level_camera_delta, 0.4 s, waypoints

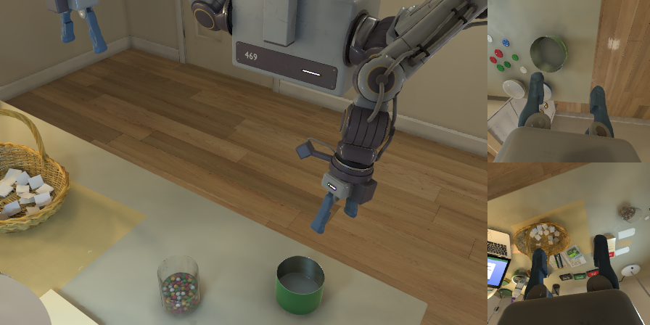R -283 294 761, 0 100 0, 82 0 -57, 72. L 160 526 557, -14 99 -8, 77 16 62, 72. Base. Camera 1433, 0 59 81, 100 -1 0

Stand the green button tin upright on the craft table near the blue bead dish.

R500500500500500500500 L505493504501500499500 B500500500
